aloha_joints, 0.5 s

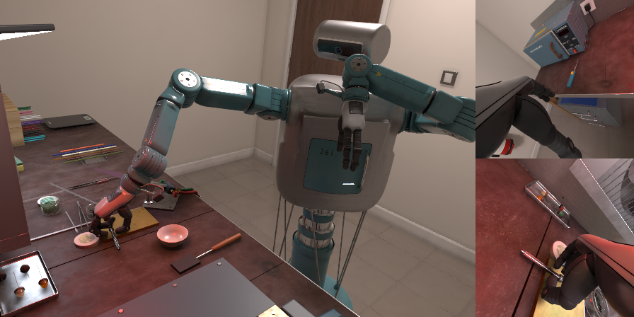R joints -47 115 21 80 67 -48 86, 503 -627 6, -6 -4 -100, 53 -85 0, 7, tips 17 31 106, 18 63 108, 6 43 75. L joints 112 1 -69 108 71 -115 98, 406 -51 256, 0 0 -100, -100 0 0, 96, tips 15 12 123, 21 -106 124, 4 -106 125. Torso joints 256. Camera 1238 -266 569, -92 -6 -39, -9 99 7
[1.958, 0.026, -1.211, 1.887, 1.234, -2.009, 1.706, 1.00, 0.015, 0.012, 0.123, 0.021, -0.106, 0.124, 0.004, -0.106, 0.125, -0.815, 2.006, 0.358, 1.400, 1.164, -0.832, 1.501, 0.07, 0.017, 0.031, 0.106, 0.018, 0.063, 0.108, 0.006, 0.043, 0.075, 0.256]

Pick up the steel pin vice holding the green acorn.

[1.958, 0.026, -1.211, 1.885, 1.234, -2.009, 1.705, 1.00, 0.015, 0.012, 0.123, 0.021, -0.106, 0.124, 0.004, -0.106, 0.125, -0.825, 2.009, 0.360, 1.394, 1.167, -0.826, 1.501, 0.01, 0.017, 0.036, 0.106, 0.018, 0.055, 0.108, 0.006, 0.043, 0.075, 0.256]
